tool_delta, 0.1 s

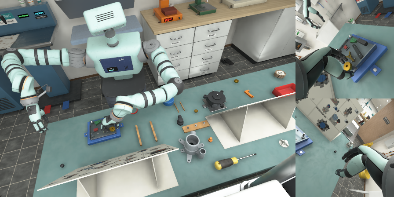R -520 584 400, 0 100 0, 25 0 -97, 35, tips 12 16 105, 18 63 105, 3 63 106. L -237 680 427, 1 100 0, 99 -1 15, 35, tips 13 -15 105, 18 -63 106, 3 -63 105. Base. Camera 738, -6 74 67, 100 8 0

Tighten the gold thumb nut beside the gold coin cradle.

R500500500500500500499t500500500i500500500m500500500 L500499500501500452499t500500500m500499500
